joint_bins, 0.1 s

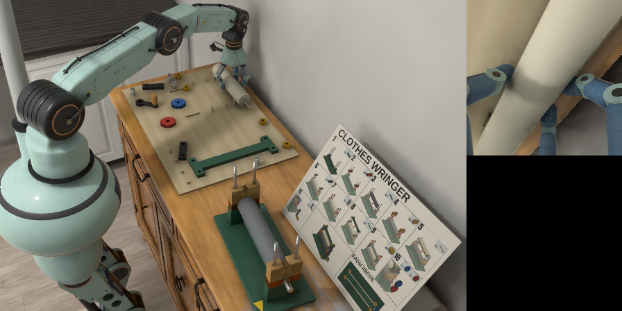R joints -25 73 34 -2 69 27, 636 302 36, 0 0 -100, 100 -2 0, 43, tips 0 -41 146, 18 16 143, -18 16 143. Torso joints 321. Base. Camera -50 -1070 1061, 33 67 -67, 90 -44 1

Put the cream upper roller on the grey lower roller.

130 113 153 128 118 126 51 128 128 128 128 128 128 128 128 128 128 128 128 128
